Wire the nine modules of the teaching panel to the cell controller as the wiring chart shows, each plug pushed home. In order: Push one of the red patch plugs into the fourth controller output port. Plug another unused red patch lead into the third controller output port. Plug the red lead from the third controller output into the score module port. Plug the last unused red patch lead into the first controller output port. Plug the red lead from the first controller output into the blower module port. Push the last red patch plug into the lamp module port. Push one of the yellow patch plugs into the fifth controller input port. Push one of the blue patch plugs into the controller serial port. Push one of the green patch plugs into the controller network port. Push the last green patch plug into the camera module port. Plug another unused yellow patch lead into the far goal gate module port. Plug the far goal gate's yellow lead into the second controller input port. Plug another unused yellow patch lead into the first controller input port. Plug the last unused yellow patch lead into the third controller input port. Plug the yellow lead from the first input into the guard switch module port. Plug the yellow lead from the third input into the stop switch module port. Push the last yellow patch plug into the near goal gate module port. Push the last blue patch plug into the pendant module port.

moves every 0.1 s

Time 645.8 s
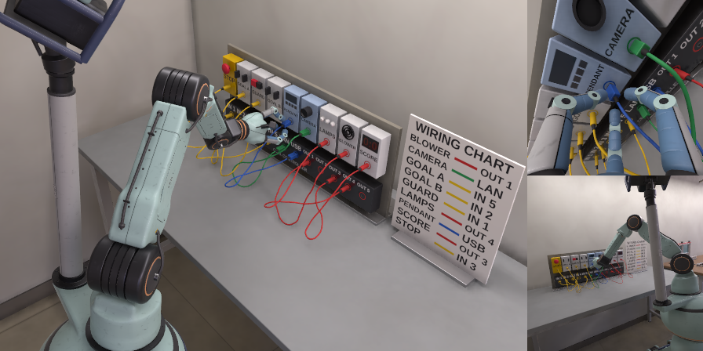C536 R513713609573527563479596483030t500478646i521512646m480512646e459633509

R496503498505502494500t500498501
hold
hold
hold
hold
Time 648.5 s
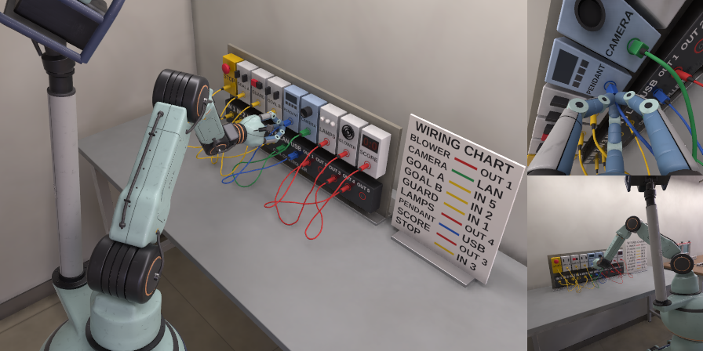C536 R513713609575522563483597486000t500492646i508503647m492504647e459635511

R503500503
R505500505
R507500507
R509500508
R508501508
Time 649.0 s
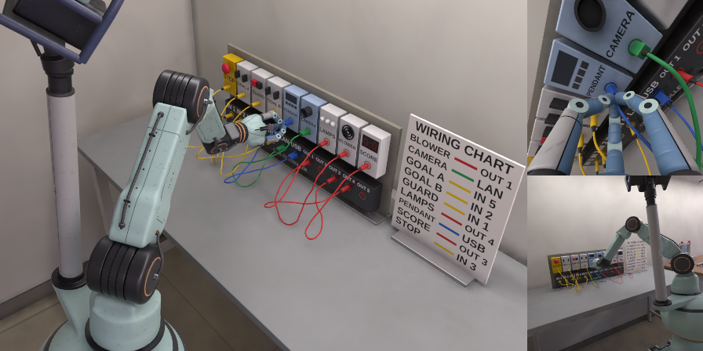C536 R514713610575523563482597486000t500492646i507503647m492504647e459636511

R509501509
R511501510
hold
hold
hold
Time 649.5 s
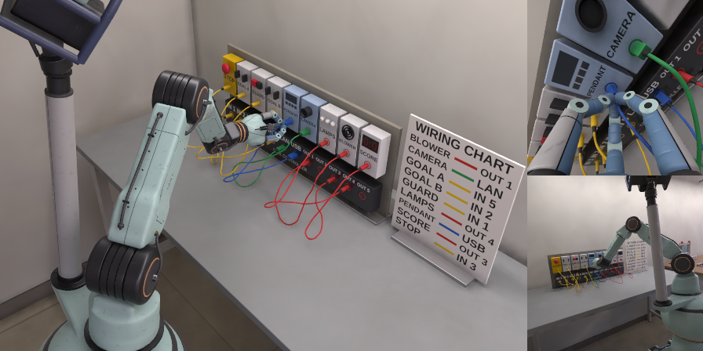C536 R514712610575523563482597485000t500493646i507503647m492504647e459636511

hold
hold
R508502507
R505502504
R502502501
R499501499
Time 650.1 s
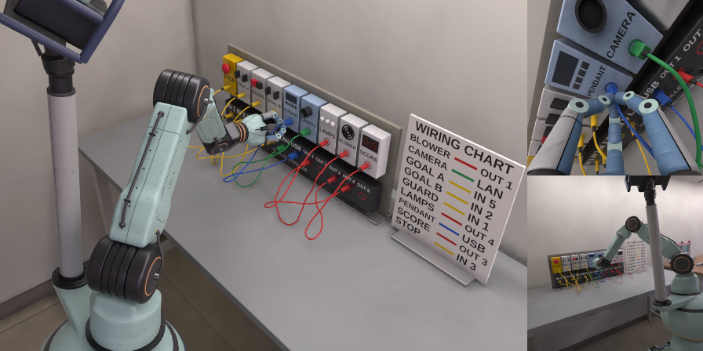C536 R514712610575522563483597486000t500492646i507503647m492504647e459635511

R499501499
hold
hold
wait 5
R499501500t500521486i471485476m530484476
Rt500509493i485493488m516492488
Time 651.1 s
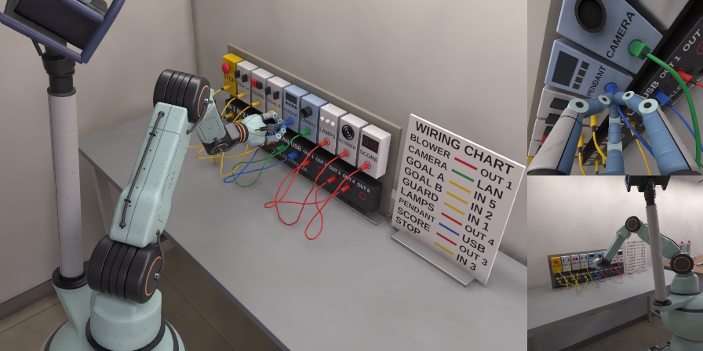C536 R514713610575522563483597486000t500492646i507502647m492504647e459635511

R500501500t500492499i504504497m497503497
Rt500485501i512509500m488508500
Rt500484502i513511501m487509501
Rm488508502
Rt500497500i505503501m495503501
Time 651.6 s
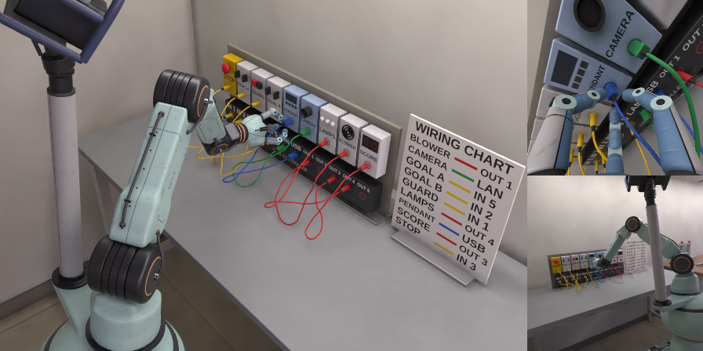C536 R514713610574522563483597486030t500476647i519512646m481511647e459636511

Ri501500500m499501500
hold
Rt500501500
hold
Rm501499500
hold
R499499500
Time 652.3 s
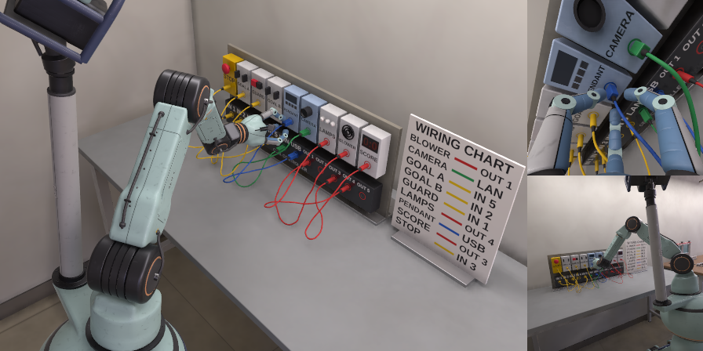C536 R514713610574523563483597486030t500477647i520512647m480511647e459636511

R496496497
R491491494
R486484489
R481479484t500499500i501500500m499501500
R477474481
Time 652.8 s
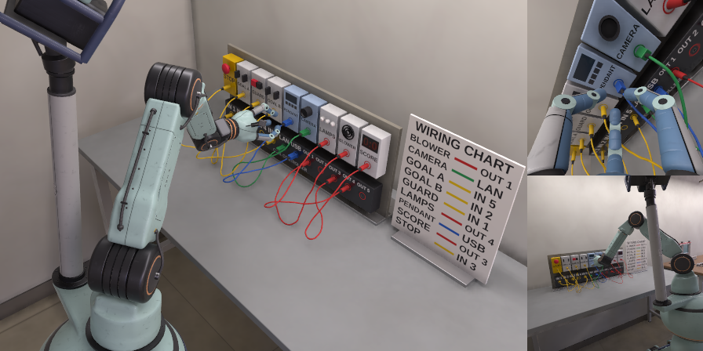C536 R507705604574522563483597486031t500477647i521512647m480512647e456629506

R476473480t500495500i504502500m496503500
R477475477499499500500t500494500i505503500m495503500
R479478472t500496500i503502500m496502500
R481481467499498501500t500490500i509506500m490505500
R482483465498497501500t500496500i504502500m496502500
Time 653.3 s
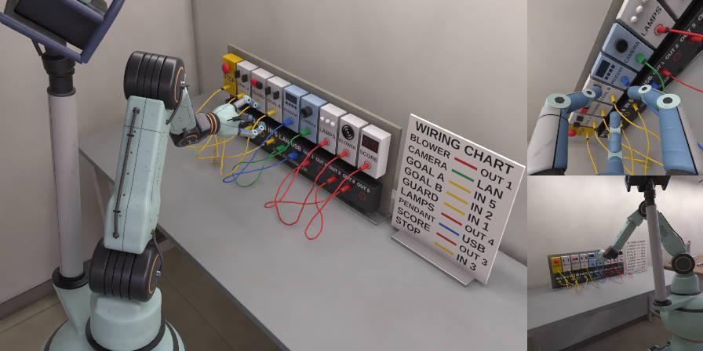C536 R495693589572524565483597484048t500468647i527516647m473516647e450616490

R483483464498497500500t500485500i513508500m487507500
R483483464499497500500t500497500i504502500m497502500
R485486469500497501500t500486500i512507500m487507500
R487489474500497501500t500497500i503502500m496502500
R490492481t500487500i511507500m489507500
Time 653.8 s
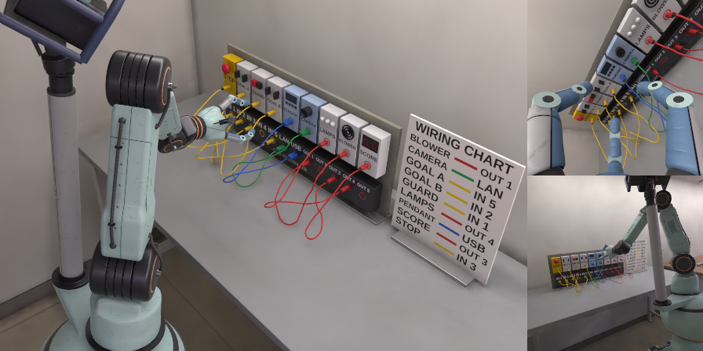C536 R486685572568525569483597482073t500455647i538522647m462522647e448607470

R493494487500499500500
R497497493i507504500
R499499498
R500500500
hold
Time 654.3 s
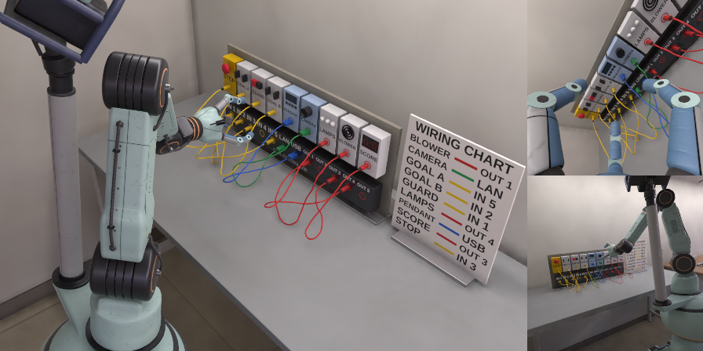C536 R485684569568525569483597482089t500447647i545526647m455526647e447605466

hold
Rm499500500
hold
hold
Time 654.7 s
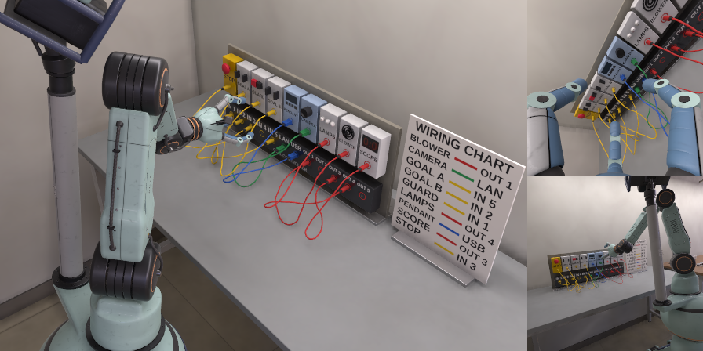C536 R485684569568525569483597482089t500447647i545526647m454526647e447605466

hold
hold
hold
hold
hold
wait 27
done
